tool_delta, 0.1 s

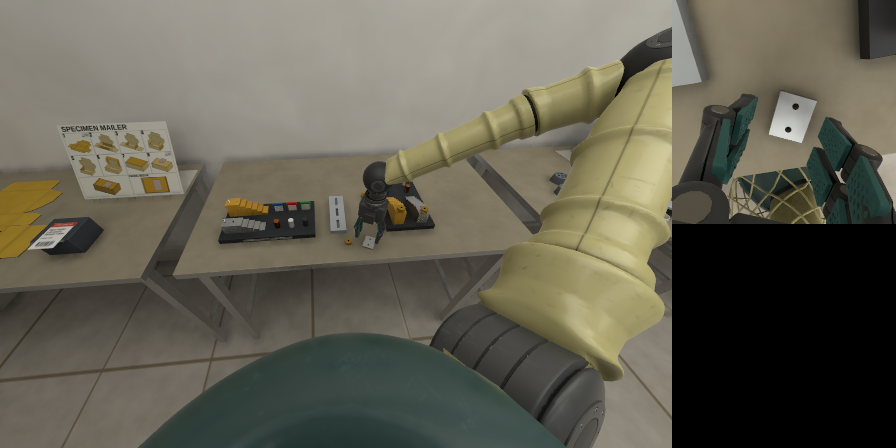R 113 594 508, -1 100 0, 92 1 -38, 58. Base. Head -28 47. Camera 654, 0 73 68, 100 0 0

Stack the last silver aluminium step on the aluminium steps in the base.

R503510502499501498500 B500500500 E500500
